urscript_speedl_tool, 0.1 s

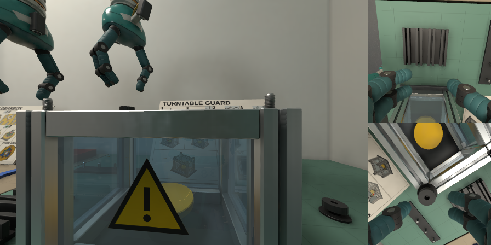R -126 -90 269, 1 100 0, -60 1 -80, 46, tips 0 -32 145, 12 31 146, -12 31 146. L -299 -62 226, 0 100 -1, 11 0 99, 43, tips 0 31 145, 12 -30 146, -12 -30 146. Base. Head -17 0. Camera 175, 0 0 100, 100 0 0

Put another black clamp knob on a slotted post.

speedl(in_tool([0.000, 0.000, 0.000, 0.00, 0.00, 0.00]), a=5) # right
rq_move(162) # right
set_thumb([0.000, 0.000, 0.000]) # right
set_index([0.000, 0.000, 0.000]) # right
set_middle([0.000, 0.000, 0.000]) # right
speedl(in_tool([-0.008, -0.006, -0.001, 0.00, 0.00, -0.08]), a=5) # left
rq_move(167) # left
set_thumb([0.000, 0.000, 0.000]) # left
set_index([0.000, 0.000, 0.000]) # left
set_middle([0.000, 0.000, 0.000]) # left
set_base([-0.009, 0.054, -0.11])
set_head([0.00, 0.00])
